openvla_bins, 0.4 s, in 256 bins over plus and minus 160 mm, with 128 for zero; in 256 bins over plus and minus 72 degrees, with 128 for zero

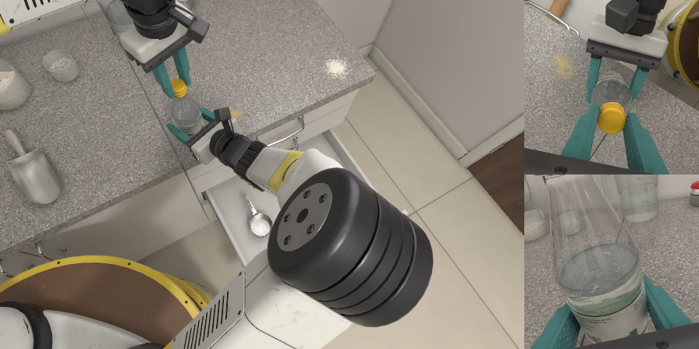R -182 -129 764, -67 -44 60, 69 -66 29, 63. L -165 -174 623, -4 38 93, -67 67 -30, 30. Camera 1150, 3 -37 -93

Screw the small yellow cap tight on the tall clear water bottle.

128 128 128 128 128 128 122 128 128 128 125 159 204 48
